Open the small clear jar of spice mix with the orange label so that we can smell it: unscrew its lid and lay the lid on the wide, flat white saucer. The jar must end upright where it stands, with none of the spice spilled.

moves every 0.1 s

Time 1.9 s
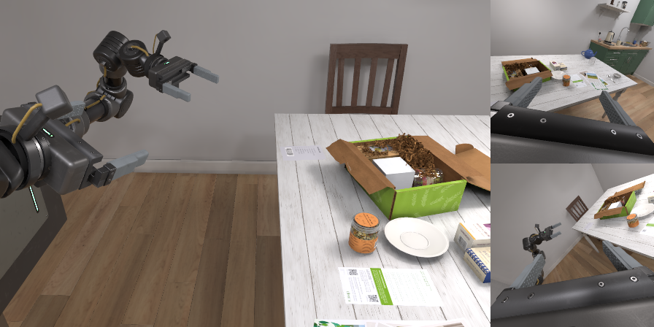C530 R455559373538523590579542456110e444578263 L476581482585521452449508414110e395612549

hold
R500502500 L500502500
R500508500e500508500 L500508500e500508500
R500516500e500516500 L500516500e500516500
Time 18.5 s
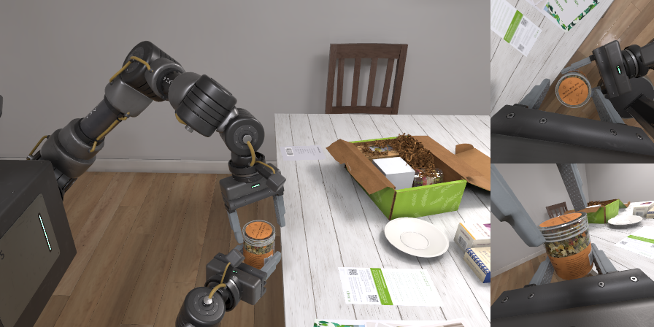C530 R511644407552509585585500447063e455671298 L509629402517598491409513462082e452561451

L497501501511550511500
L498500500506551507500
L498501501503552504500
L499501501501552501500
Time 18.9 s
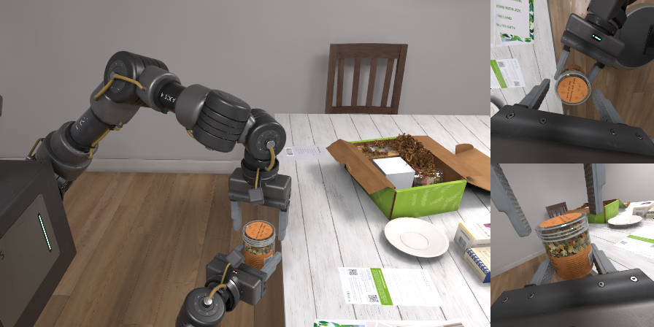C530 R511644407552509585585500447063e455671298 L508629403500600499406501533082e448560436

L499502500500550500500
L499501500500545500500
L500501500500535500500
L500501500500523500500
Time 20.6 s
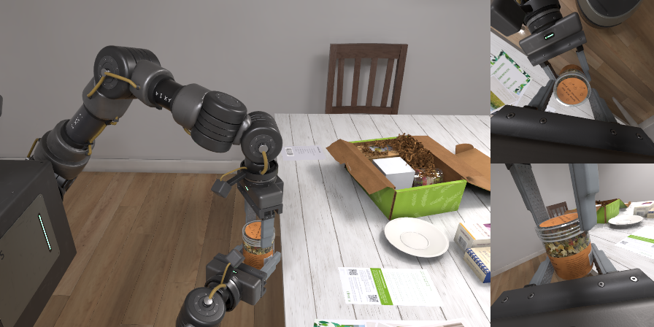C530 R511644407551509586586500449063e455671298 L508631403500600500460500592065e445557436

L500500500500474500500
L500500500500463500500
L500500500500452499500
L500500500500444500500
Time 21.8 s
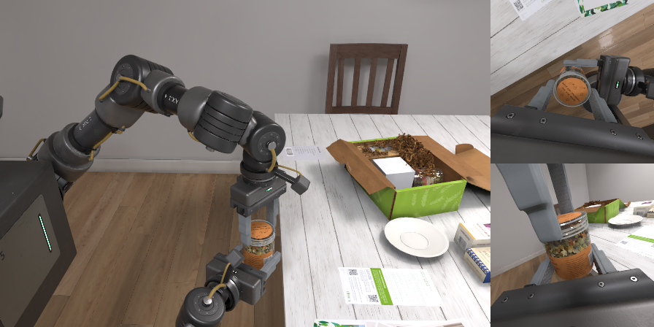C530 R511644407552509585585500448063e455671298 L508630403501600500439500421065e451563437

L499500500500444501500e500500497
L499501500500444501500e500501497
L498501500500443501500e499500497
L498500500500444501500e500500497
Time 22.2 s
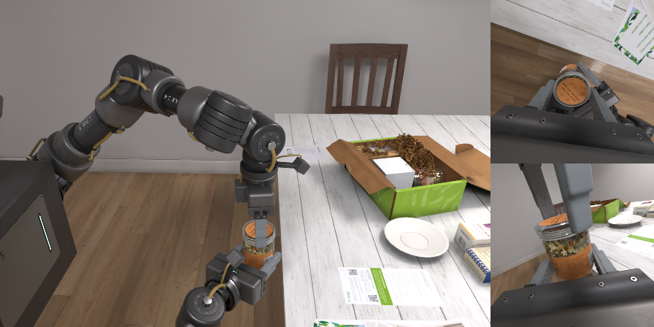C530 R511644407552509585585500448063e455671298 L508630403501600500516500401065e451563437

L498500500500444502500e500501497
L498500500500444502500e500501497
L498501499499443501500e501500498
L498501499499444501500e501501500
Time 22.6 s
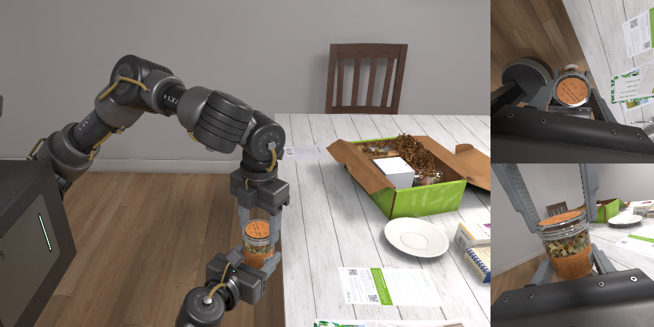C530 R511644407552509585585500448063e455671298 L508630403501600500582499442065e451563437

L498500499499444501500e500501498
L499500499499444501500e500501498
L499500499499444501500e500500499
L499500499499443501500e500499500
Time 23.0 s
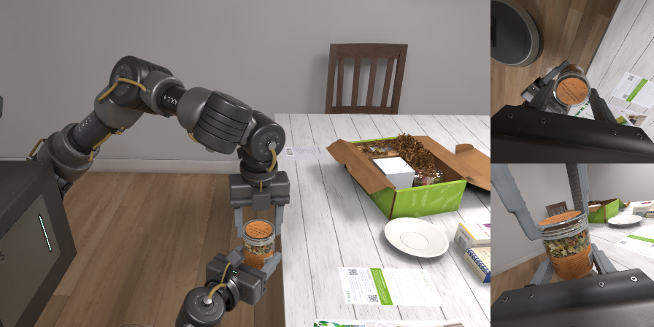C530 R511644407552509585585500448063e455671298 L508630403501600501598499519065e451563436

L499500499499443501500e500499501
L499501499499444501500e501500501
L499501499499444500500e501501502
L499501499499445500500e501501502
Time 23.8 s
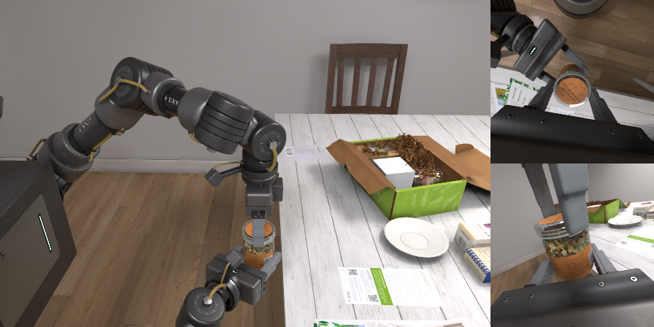C530 R511644407552509585585499448063e455671298 L508630403500600500498500600065e451564436

L500500500500488500500
L500501500500495500500
L500501499
hold
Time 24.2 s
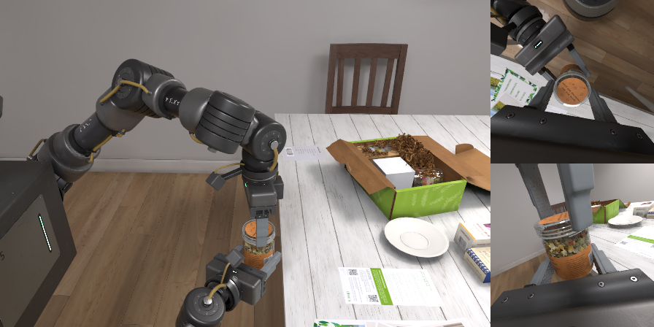C530 R511644407552509585585500448063e455671298 L508630403500600500487500599065e452565435

L500501500499501500515
hold
hold
L500500500500500500500
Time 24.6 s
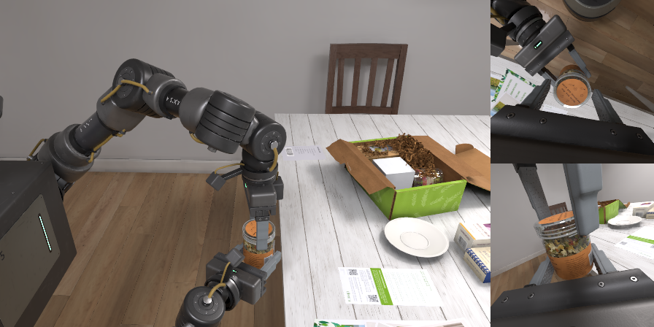C530 R511644407552509585585500447063e455671298 L508630403500600500487500599080e452565436

L500499500500501500500e498497500
L500499500500506500500e497495501
L499499500500513500500
L500499500500525500500
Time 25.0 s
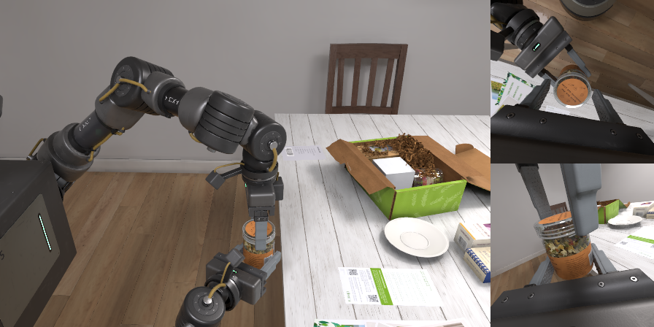C530 R511644407552509585585500447063e455671298 L508630403500600500492500600080e451564436

L500498500500537500500
L500498500500547500500
L500498500500553499500
L499499500500556500500
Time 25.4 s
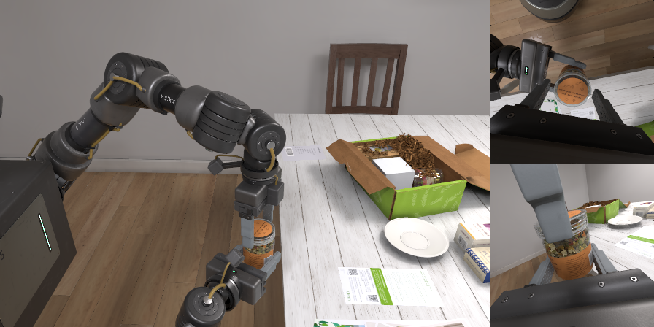C530 R511644407552509585585500447063e455671298 L508629403500600500546500589080e448561436

L500499501500557500500
L500499500499556500500e497497502
L500498500499556500500e500500501
L500499500500556500500e501501500
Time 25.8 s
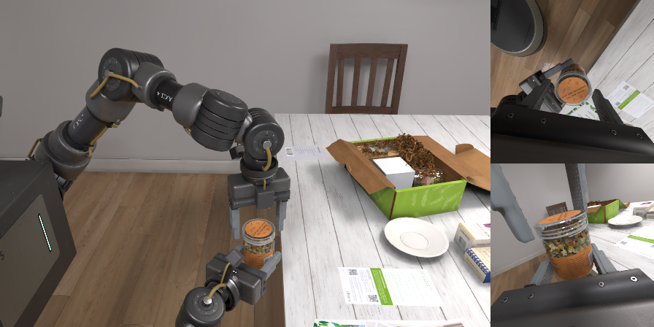C530 R511644407552509585585500447063e455671298 L508629403500600500598500517080e446559436

L500499500500556499500e500500499
L500500500500557500500
L500500501500557500500e499499500
L499499500500557500500e501500500
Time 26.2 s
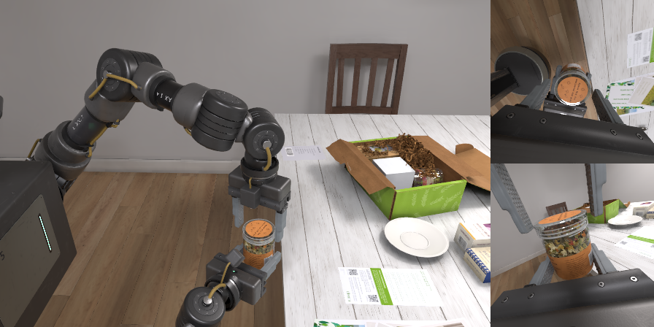C530 R511644407552509585585500447063e455671298 L508629403500600500581500441080e446558436

L500499500500557500500e502501501
L500500500500557499500e500500502
L500501500499556498500e501499508
L501500499495555492500e502495531
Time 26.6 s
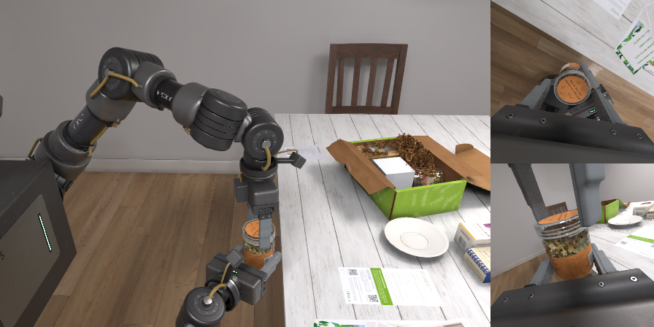C530 R511644407552509585585500447063e455671298 L508629403501600499513499401080e446558437

L502499498490552486500
L503498499484547477500
L503497497480543470500
L501496497476535463500
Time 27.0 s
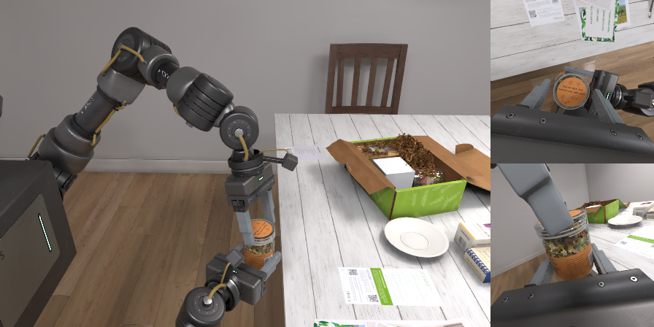C530 R511644407552509585585500447063e455671298 L509629402522594473445490417080e446556465

L499496498473527460500e492525596
L497497499471517462500e498542589
L497498500471509467497e507559577
L499499502477503478500
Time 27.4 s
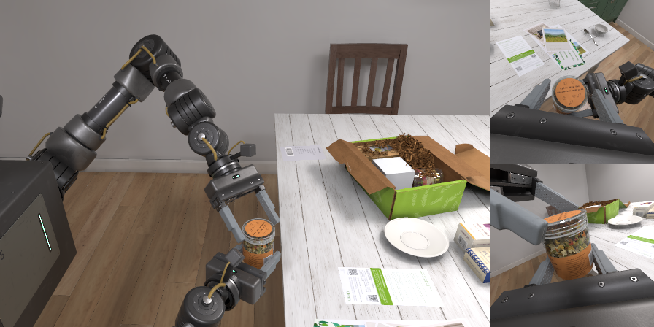C530 R511644407552509585585500447063e455671298 L509628401548562438421499438080e445571500

L500500502484500487460
L499500500491500494460
L498501499496500498490
L499500499499500500490
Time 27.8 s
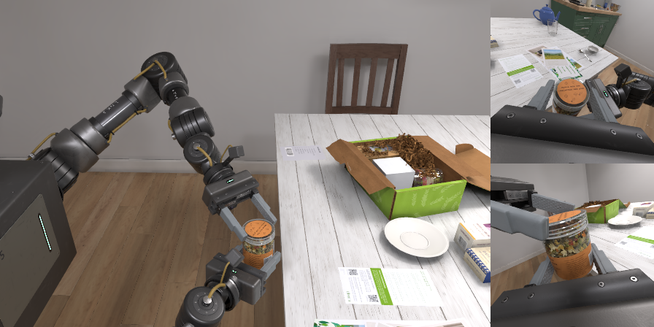C530 R511644407552509585585499448063e455670298 L509627402556539427421500439066e447581509

L499501499500500500490
L499501499499495500500
L500501500499489500500
L500501500500483501500
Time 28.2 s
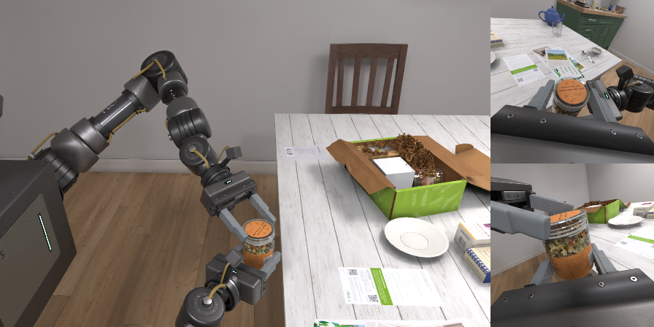C530 R511644407552509585585499448063e454671298 L509628402562539432426500433066e447579507

L500501500500480501500
L500501500500478500500e499461452
L500501500500477500500
L500500500500477500500
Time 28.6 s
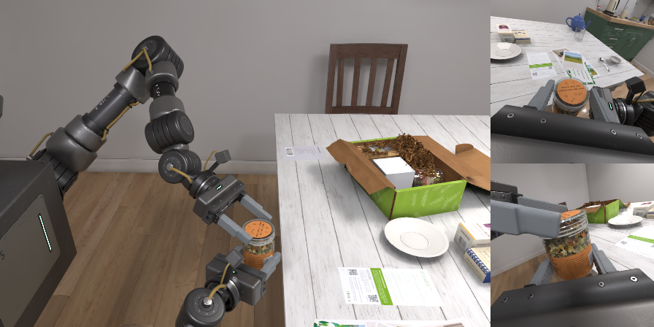C530 R511644407552509585585499448063e454671298 L509628402579539452448500414066e447565489

L500499500500478500500
L500497501500481500500
L500496502500485500500e489482449
hold
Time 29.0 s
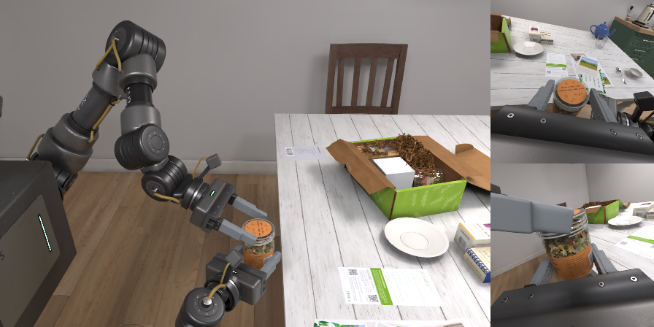C530 R511644407552508585585500448063e455671298 L509627402589539475472500404066e442553462

L500499501500497500500
hold
hold
hold
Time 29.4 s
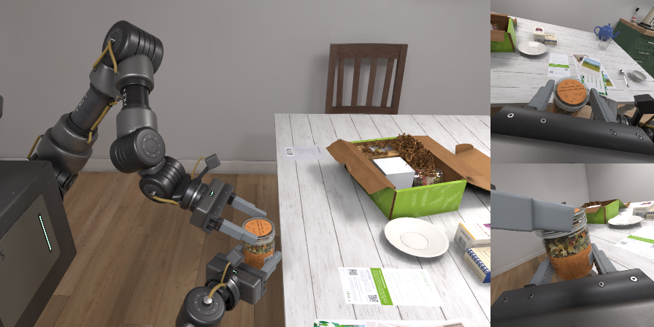C530 R511644407552509585585500447063e455671298 L509627403589539477475500403066e442552460

hold
L500494500
L502488501
L513485505500499500500
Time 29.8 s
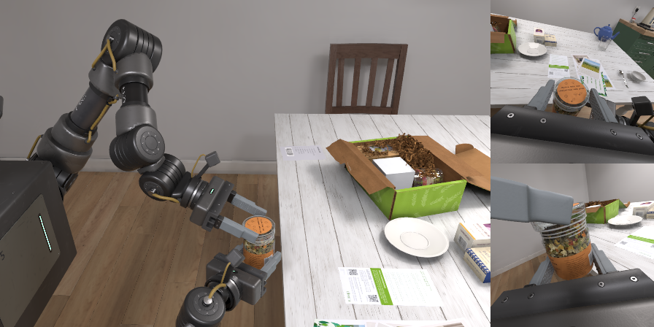C530 R511644407552509585585500447063e455671298 L509624403589539477475500403066e441551461

L527487510499498500500
L542495516499497500500
L552502519500496500500e526529527
L557510521500496500500
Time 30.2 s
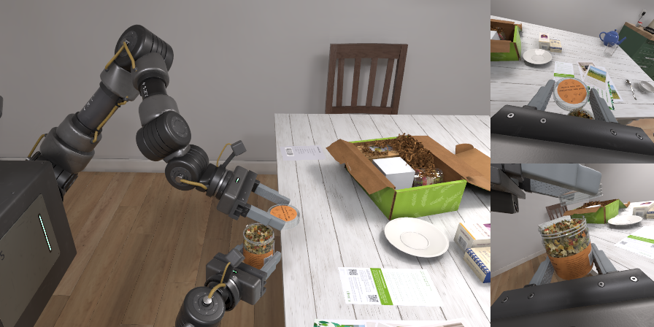C530 R511644407552509585585500447063e455671298 L525622408590539480479500402066e447558471

L559516522500496500500
L557520522500496499500e529540515
L556521521500495499500e527540509
L555522521500495500500
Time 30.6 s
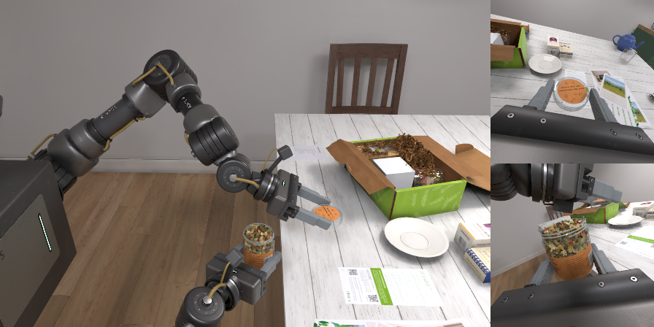C530 R511644407552509585585500447063e455671298 L546628416591539485484500401066e459574477

L555522520500496500500e523540500
L556522520500496499500e523541497
L556523521500495499500e520538489
L555522519500496499500e519538482
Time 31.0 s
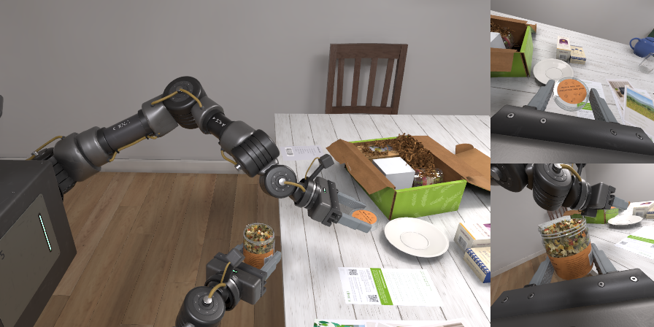C530 R511644407552509585585500447063e455671298 L569637424591540492491500400066e467589474

L554522518500496499500e519544479
L552526519500496499500
L548529518500496499500
L536527512
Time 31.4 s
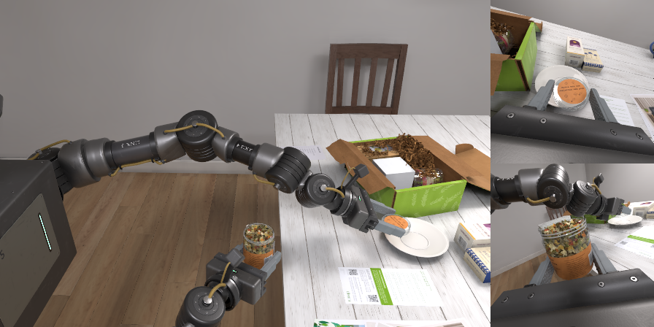C530 R511644407552509585585500447063e455671298 L591647432592540497497500400066e475608463

L525523507
L515516504
L509511502
L504506500
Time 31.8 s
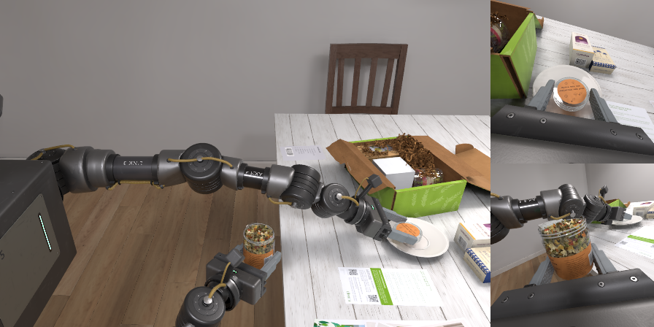C530 R511644407552509585585500447063e455671298 L601656436592539498498500400066e476622451

L502503499
L501501500
hold
hold
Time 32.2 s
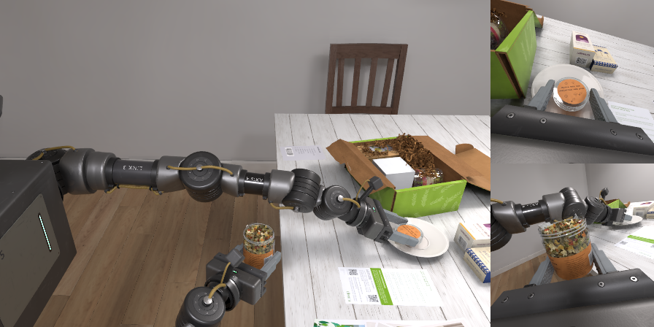C530 R511644407552509585585500447063e455671298 L602657436592539498498500400066e476624448

hold
L500501500
L500503500
L500504500
L500504500
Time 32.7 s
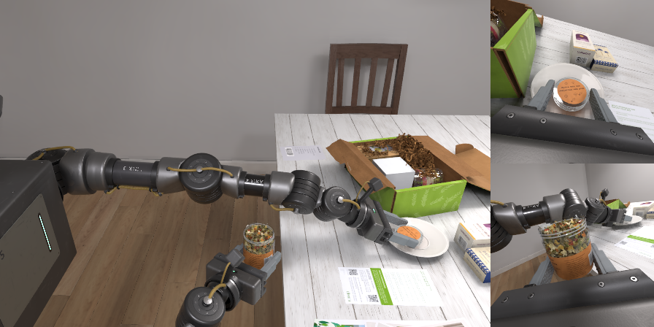C530 R511644407552509585585500447063e455671298 L602658436592539498498500400066e476625448

L499504500
L499504500
L500500500
hold
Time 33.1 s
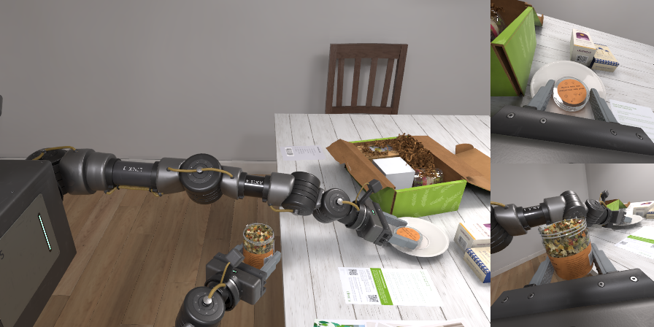C530 R511644407552509585585500447063e455671298 L602659436592539498498500400066e476626448

hold
hold
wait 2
L500500500500500500514
L500500501500500500512
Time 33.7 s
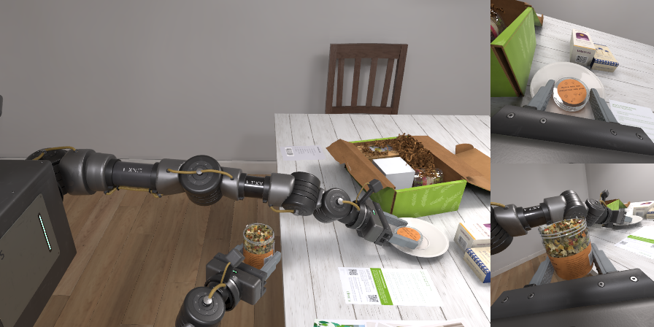C530 R511644407552509585585500447063e455671298 L602659436592539498498500400066e476626447

hold
hold
hold
L498495500
